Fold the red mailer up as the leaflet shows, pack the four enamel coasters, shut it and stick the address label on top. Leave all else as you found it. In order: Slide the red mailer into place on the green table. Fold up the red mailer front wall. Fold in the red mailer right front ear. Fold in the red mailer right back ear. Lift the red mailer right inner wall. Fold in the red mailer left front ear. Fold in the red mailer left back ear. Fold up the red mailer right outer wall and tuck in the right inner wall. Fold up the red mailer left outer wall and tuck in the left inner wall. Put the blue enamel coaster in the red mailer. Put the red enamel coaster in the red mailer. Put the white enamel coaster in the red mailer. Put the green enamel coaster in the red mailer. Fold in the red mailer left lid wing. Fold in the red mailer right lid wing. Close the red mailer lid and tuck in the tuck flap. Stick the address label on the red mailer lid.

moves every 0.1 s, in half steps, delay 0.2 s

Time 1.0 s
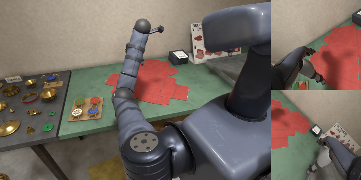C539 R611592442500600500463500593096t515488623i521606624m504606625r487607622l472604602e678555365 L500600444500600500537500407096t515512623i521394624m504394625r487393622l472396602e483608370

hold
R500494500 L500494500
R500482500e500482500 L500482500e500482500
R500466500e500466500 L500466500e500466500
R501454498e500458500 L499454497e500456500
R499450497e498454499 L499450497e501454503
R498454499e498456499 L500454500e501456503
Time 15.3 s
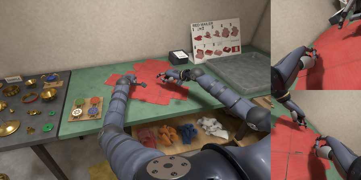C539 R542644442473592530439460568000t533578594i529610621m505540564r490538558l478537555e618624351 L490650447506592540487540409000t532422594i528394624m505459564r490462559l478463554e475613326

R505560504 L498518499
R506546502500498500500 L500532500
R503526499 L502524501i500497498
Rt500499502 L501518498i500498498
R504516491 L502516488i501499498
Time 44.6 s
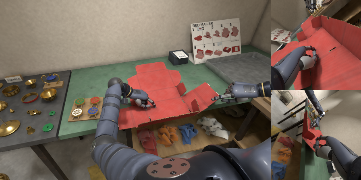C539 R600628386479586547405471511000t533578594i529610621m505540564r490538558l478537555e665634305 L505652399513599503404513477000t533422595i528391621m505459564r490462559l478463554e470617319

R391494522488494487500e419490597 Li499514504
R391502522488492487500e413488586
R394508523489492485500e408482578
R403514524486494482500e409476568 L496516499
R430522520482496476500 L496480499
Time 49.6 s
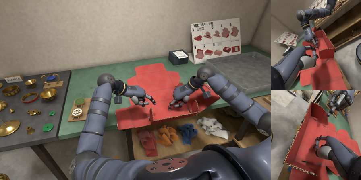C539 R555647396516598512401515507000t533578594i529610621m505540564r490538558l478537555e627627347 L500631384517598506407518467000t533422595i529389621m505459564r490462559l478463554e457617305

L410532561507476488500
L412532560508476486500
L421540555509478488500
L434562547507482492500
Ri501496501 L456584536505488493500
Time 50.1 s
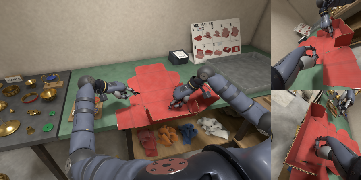C539 R555647396516598512401515507000t533578594i529610622m505540564r490538558l478537555e627627347 L478633398524596516421529446000t533422595i529390621m505459564r490462559l478463554e456615306

Ri501497500 L481598522
L504588517506498496500
L524556520513498490500
L529520513507498481500
Ri500496501 L524494499495500474500i500499500
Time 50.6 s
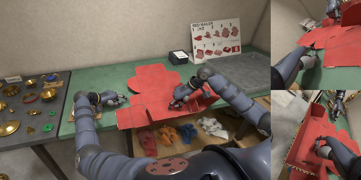C539 R555647396516598512401515507000t533578594i529610621m505540564r490538558l478537555e627627347 L469654407529593523429537440000t533422595i529390621m505459564r490462559l478463554e462617310

L525480490493500474500i501499500
Ri500495502 L533476487504498478500i501498500
L539472483i502497499
Ri500496502 L543464482494502504500i502497499
Ri500495502 L546464488493502519500
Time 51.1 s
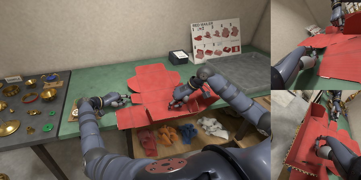C539 R555647396516598512401515507000t533578594i529609620m505540564r490538558l478537555e627627347 L477652406547584526439552440000t533422595i528392622m505459564r490462559l478463554e465622309

L548472493505502526500
L549486495511502521500
L551500502
Ri500495503 L551514511
L547526518
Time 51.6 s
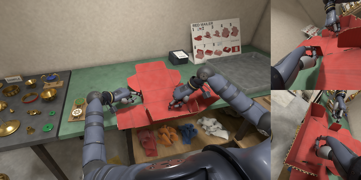C539 R555647396516598512401515507000t533578594i529610621m505540564r490538558l478537555e627627347 L490644402534590528432544442000t533422595i529390621m505459564r490462559l478463554e464626301

Ri501496502 L539536522
L532544523
Ri501497501 L525518512
L522466487
L514432480498504506500i500501500
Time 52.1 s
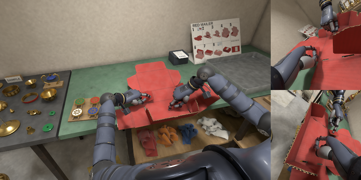C539 R555647396516598512401515507000t533578594i529610622m505540564r490538558l478537555e627627347 L502650406534590528431544442000t533422595i529389621m505459564r490462559l478463554e471629303

L505430493495512513500
L498440512493518519500i499501500
L496452522491520522500
L495458524489522522500
L497458525489522522500
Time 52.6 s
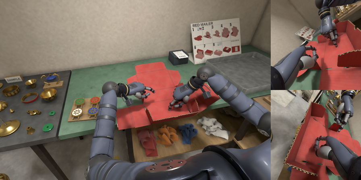C539 R555647396516598512401515508000t533578594i529610622m505540564r490538558l478537555e627627347 L505636403528593524423536447000t533422595i529390621m505459564r490462559l478463554e467624308

L497456525491520522500
L497456525491520522500
L497458525491520522500
L499460525491522522500
Ri500497501 L499470519493516517500
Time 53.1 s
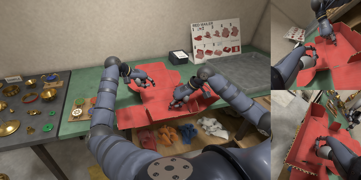C539 R555647396516598512401515507000t533578594i529610622m505540564r490538558l478537555e627627347 L504623409510599512409514462000t533422595i529390621m505459564r490462559l478463554e467607325

L500486511497506507500
L498500506499502502500
hold
hold
hold
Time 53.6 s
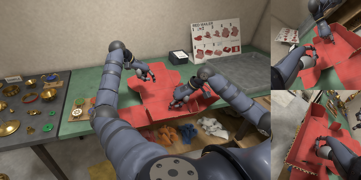C539 R555647396516598512401515507000t533578594i529610621m505540564r490538558l478537555e627627347 L504616412499600507404501473000t533422595i529390621m505459564r490462559l478463554e471597333

hold
L497506507
Ri501496501
hold
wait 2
Lt500508509i498500501m500500501
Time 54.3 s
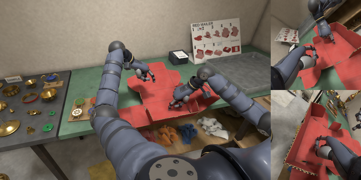C539 R555647396516598512401515507000t533578594i529610621m505540564r490538558l478537555e627627347 L504617412499600507404501473000t533422595i529390621m505459564r490462559l478463554e471597334

Lt496533527i493502502m501500504r500500501
Lt490562531i491504502m501498507r500499503l501499501
Lt486572521i492504502m501499507r500498506l501499503
Lt487556505i493503501m500497507
Ri500496502 Lt490535496r500499504l500499504
Lt495518496
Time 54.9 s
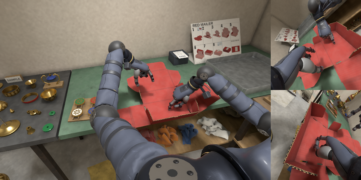C539 R555647396516598512401515507000t533578594i529610621m505540564r490538558l478537555e627627347 L504617412499600507404501473046t522487628i519393623m506458571r490461563l479462556e471597334

Lr500499501l500500501
Lr500499501l501499501
hold
Ri500495501
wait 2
Ri500495502
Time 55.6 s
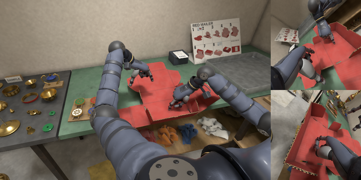C539 R555647396516598512401515507000t533578594i529610621m505540564r490538558l478537555e627627347 L504617412499600507404501473072t515512623i516394624m506456574r490460566l479461560e471597334

L498510499500502500500t500489502i500512502
L497526490501506496500t500483502i500517502
Ri500494502 L498540484501510492500t500485501i500516501
L499548485501510492500t500490500i500511500
Ri500494503 L499550491500508496500t500491500i500511500
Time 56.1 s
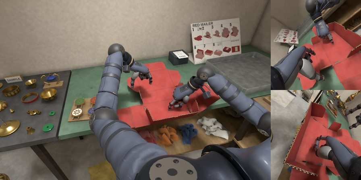C539 R555647396516598512401515507000t533578594i529610621m505540564r490538558l478537555e627627347 L504620410501600508403503476053t515500625i516408626m506456574r490460566l479461560e471599332

L500550496499506497500t500488500i500512500
L500546500501504498500t500489500i500510500
Ri501495502 L499540502501502498500t500491500
Ri501496501 L499532504t500495499i500508499m500500499r500500499l500500499
Lt500501500i500502500m500501500r500501500l500501500
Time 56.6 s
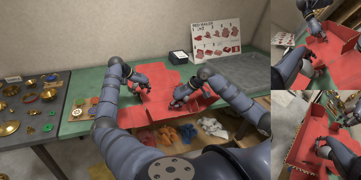C539 R555647396516598512401515507000t533578594i529610622m505540564r490538558l478537555e627627347 L504633408505600508402506482029t515484625i516424626m506456574r490460566l479461560e470605328

Lt500497500i500505500m500500501
Lt500496500i500504500m500500501
hold
Lt499495500i499505500r500499500l500499500
L499504504t499495500i499504500
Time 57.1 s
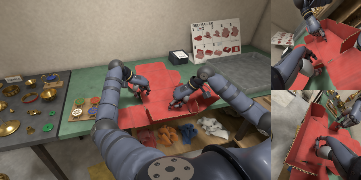C539 R555647396516598512401515507000t533578594i529610621m505540564r490538558l478537555e627627347 L504635408505600508402507482020t515479625i516431625m506457575r490460566l479462560e471607328

Lt500495500i500504500
Lt500495500i500505500
Ri500495502 Lt500495500i500505500
Lt500495500i500505500
Lt500495500i501506500
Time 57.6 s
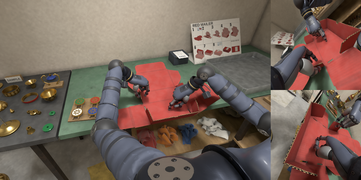C539 R555647396516598512401515507000t533578594i529610621m505540564r490538558l478537555e627627347 L504635408505600508402507482010t515472625i515437626m506457575r490459566l479461560e471607328

Lt500495500i501505500
Lt500495500i501506500
Lt500494500i500506500
Lt500494500i500505500
L501502498504500501500t500494500
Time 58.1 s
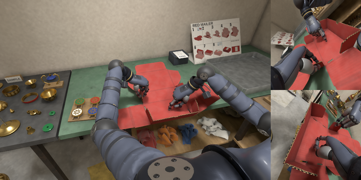C539 R555647396516598512401515507000t533578594i529610622m505540564r490538558l478537555e627627347 L504635408505600508402507482000t515465625i516445626m506457575r490459566l479461560e471607328

L506504485510498508500t501490496i502511496m500500499r500500499l500500499
L512506475516494515500t503474488i505526487m500500497r500500497l500500497
L520510471518488520500t506461477i508537476
L523512473519482522500t507458475i509537474m500500497r500500497l501499497
Ri500496501 L525516475520478521500i509538474m500500497r500500497l501499498
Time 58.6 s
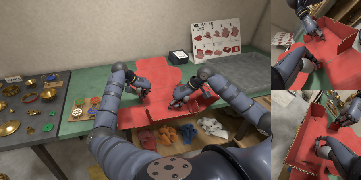C539 R555647396516598512401515507000t533578594i529610622m505540564r490538558l478537555e627627347 L506636404497598518402500479000t515462625i517450625m506456573r490459564l478461558e468611322

L524518477519476518500m500500497l501499498
L522522476518472514500m500500497r500500497l500500498
L521526478521470508500i509539473m500500497r500500497l500500498
L520528482523470502500
L520528486522472500500t508461477i509540473m500500497r500499497l500499498
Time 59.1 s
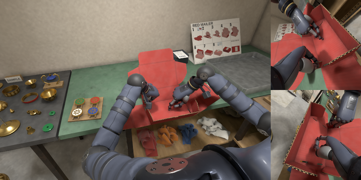C539 R555647396516598512401515507000t533578594i529610621m505540564r490538558l478537555e627627347 L511640398474591533411491455000t514460624i517449625m506456568r490460560l479460555e465620311

L519522495514472501500
L518516503508472501500m500500497l500499498
L519512507506472502500m500499498r499499499
Ri499496502 L515516506506476502500
L510526502506486500500
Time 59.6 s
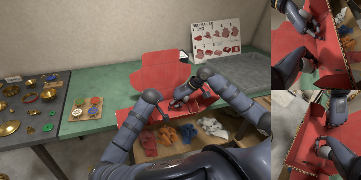C539 R555647396516598512401515507000t533578594i529609621m505540564r490538558l478537555e627627347 L514643396464584540425500434000t513459623i517449626m506456565r491459557l478459552e470629303

R503508499i499496502 L507528498504496501500t510462477m500499499r500499499
R503470499 L503524499
R507434498502500494500
R518422492509502510500i500501499
R529442486512502520500i501503499
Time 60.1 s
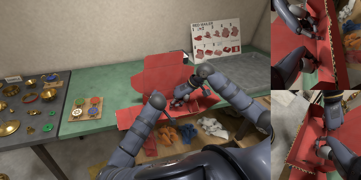C539 R555645396519598512402518507000t533578594i528607623m505540564r490538558l478537555e626626348 L516645397458580542433503426000t513459623i517449626m506455562r490458556l478458551e474633301

R534466485513502527500i501504498e544526464
R536482486514502529500
R536486484516502532500
R538488478516502532500
R539492466514500531500
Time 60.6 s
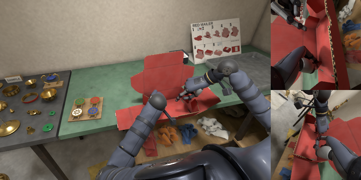C539 R563630392497597524401494510000t533578594i529610621m505540564r490538558l478537555e636629342 L516645397457580542433503426000t513459623i517449626m506454562r490457556l478458551e474633301

R539498451513500527500
R534504429509502516500e549526407
R526516416503500508500e539522406 L500518500499496502500
R516536420503498508500 L502520501506488511500
R500556440508498514500 L504522501510482519500
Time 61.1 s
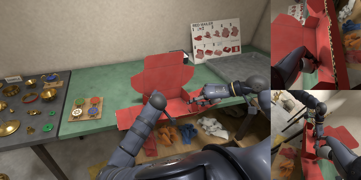C539 R572628377476590536405471509000t533578594i529610621m505540564r490538558l478537555e651638320 L516645397457580542434503425000t513459623i517449626m506454562r490457556l478458551e474633301

R474572473512498520500 L504522500511478521500t511462477i510541472
R452576503512498520500 L503520499511480521500
R440558528506500511500 L502518501506482517500
R444532545502500505500e446520528 L500516500502484511500
R464504555e455512549 L500516500500490506500
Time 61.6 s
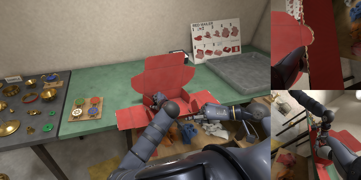C539 R567643368463583542409458505000t533578594i529610621m505540564r490538558l478537555e654642294 L517646397439567543445504417000t513459623i517449626m506455562r490457556l478458551e482637300

R480500550e472504549 L502516501500496506500
R490506532r500500502 L504518501504498517500
Ri498500501r499500502 L504518500508498523500
L503516497508500523500
R510508495497500497500 L501518498505500519500
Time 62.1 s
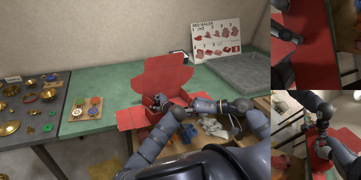C539 R559643379461581544411455503000t533578594i530610621m505540564r491538558l478537555e646644303 L517646397428555542451504413000t513460624i517449625m506455562r490457556l478458551e486638300

R541500477 L500520500503498514500t507461477i509540473
R572488470 L499522502
R591478488498502499500e571470472
R594474511499504497500e568466486
R595472522500508494500e563464492
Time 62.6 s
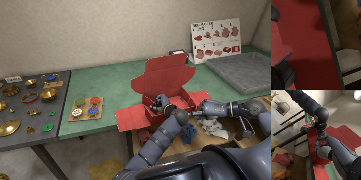C539 R570642373462581544410456504000t533578594i528610622m505540564r490537559l478537555e654642297 L517645396425548545450503413000t513460624i517449625m506455562r490457556l478458551e486639299

R594474524500510489500e557464492
R592474523502512490500e549466491 L499522502502496507500
R589474530502512494500e542470491
R584476543504508500500e531476497
R576478558508504507500e517484507
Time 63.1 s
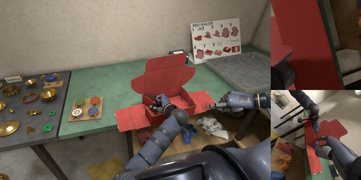C539 R597634378471583548408462511000t533578594i528610622m505540564r490537559l478537555e671632293 L517646396425548545450503413000t513460624i517449625m506455562r490457556l478458551e486639299

R568478567509500514500e504494517
R564478574510500519500e493504529
R562480578512498520500
R551486567511498517500
R527494536505500510500
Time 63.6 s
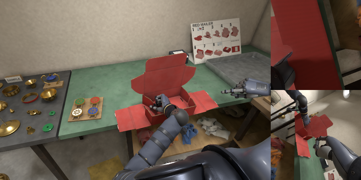C539 R616627394463575555414450510000t533578594i528610622m505540564r490537559l478537555e674629296 L517646396425548545450503413000t513460624i517449625m506455562r490457556l478458551e486639299

R506500511501500503500
hold
R499502504
Rt500499501
Rt499489512i497499500m500500501
Rt495466526i492498501m501501504r501501501l501500501
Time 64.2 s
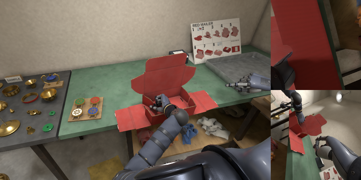C539 R622625401458570558417445507000t533578594i528610622m505540564r490537559l478537555e672630302 L517646396425548545450503413000t513460624i517449625m506455562r490457556l478458551e486639299

Rt489429530i490497502m501502507r501500502
Rt487429520i491497502m501501506r500501504l501501504
Rt486443504i494497501m500503507r500501504
Rt491469496
Rl500501502
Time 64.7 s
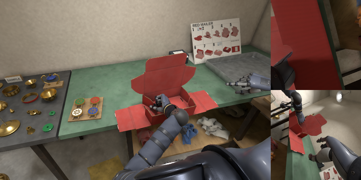C539 R621625401458570558417445507041t524518627i518608623m506542570r490538561l479537556e672630302 L517646396425548545450503413000t513460624i517449625m506455562r490457556l478458551e486639299

Rr500501501
Rr500501501
R495520485504506495500r500501501
R487550456509512488500r500501501
R481568439512516485500r500500501
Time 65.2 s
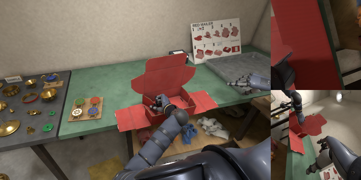C539 R621625401458570558417445507071t515488623i515604624m506544574r490540564l478539560e672630302 L517646396425548545450503413000t513460624i517449625m506455562r490457556l478458551e486639299

R477572437513518484500
R475576449514516486500
R476584467516512491500
R479594488516506498500
R484598507518502503500
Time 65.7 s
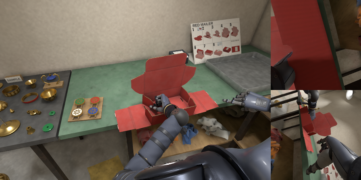C539 R617642386476567570412455513072t515487623i515604624m506544574r490540566l478539560e663636277 L517646396425548545450503413000t513460624i517449625m506455562r490457556l478458551e486639299

R484580535518502505500
R481550561514500503500
R487514555
R499480525
R504454506496496499500
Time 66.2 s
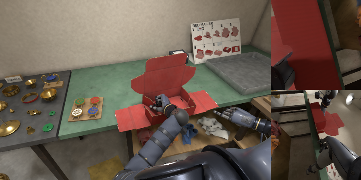C539 R612663392478554581413452509072t515487623i515604624m506544574r490540566l478539560e647643275 L517646396425548545450503413000t513460624i517449625m506455562r490457556l478458551e486639299

R500436504492488499500t500503501i500499500
R490428509489482500500t500508502i500497501
R481426510489476500500t500519504i500487503m500500498r500501498l500500498
R467424507485472501500t500529503i500478503m500500497r500500497l501500497
R450422508480472501500t501541499i501463501m500500497
